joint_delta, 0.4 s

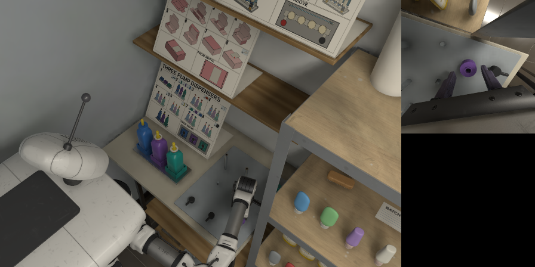R joints 90 85 -89 112 -94 92 -98, 620 -255 53, 0 0 -100, -86 -50 0, 58. Torso joints 592. Base. Camera 5 -603 1423, 46 43 -78, 67 -74 -1

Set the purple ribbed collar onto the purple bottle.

R499484473496475481494500
